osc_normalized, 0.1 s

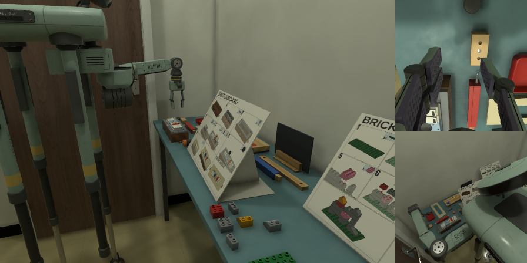R 562 390 873, 0 -2 -100, 100 0 0, 46. Base. Camera 244 -1013 1184, 29 90 -32, 95 -31 -1

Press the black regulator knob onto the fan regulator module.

[0.024, 0.094, -0.047, 0.000, 0.000, 0.000, 0.23, 0.000, 0.000, 0.000]
